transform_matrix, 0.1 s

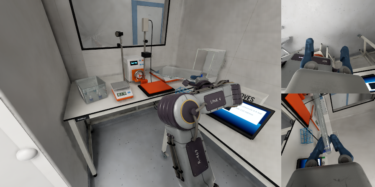R 38 -678 325, 27 -96 -4, 1 -4 100, 11. L 307 -51 194, 0 0 -100, 0 -100 0, 72. Base. Head -76 30. Camera 181 -88 551, 21 -84 -50, -97 -24 0
right matrix: 0.963 0.013 0.268 0.038 0.269 -0.040 -0.962 -0.678 -0.001 0.999 -0.042 0.325; gripper: 0.011
left matrix: 1.000 0.000 0.000 0.307 0.000 -1.000 -0.002 -0.051 0.000 0.002 -1.000 0.194; gripper: 0.072
base: 0.000 0.000 0.000
head: -1.327 0.523

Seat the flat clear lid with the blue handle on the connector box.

right matrix: 0.963 0.009 0.269 0.039 0.270 -0.036 -0.962 -0.678 0.001 0.999 -0.037 0.326; gripper: 0.000
left matrix: 1.000 0.000 0.000 0.307 0.000 -1.000 0.000 -0.051 0.000 0.000 -1.000 0.194
base: 0.026 -0.051 0.106
head: -1.326 0.523
